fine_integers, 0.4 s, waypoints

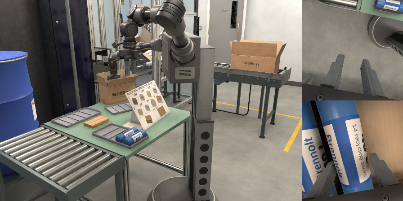R 507 -716 153, 5 -10 -99, -88 -47 0, 59. L 361 366 529, 0 0 -100, -70 -71 0, 30. Base. Camera 379 1683 826, -8 -94 -32, -100 9 -2
50738,-71611,15294,26396,-15927,1450,5919,36141,36586,52920,29063,-11906,-12,3020,0,0,0

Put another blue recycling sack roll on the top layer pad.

50738,-71611,17794,26428,-15951,1442,5919,36090,36675,53000,29132,-11939,-15,3020,0,1,-13
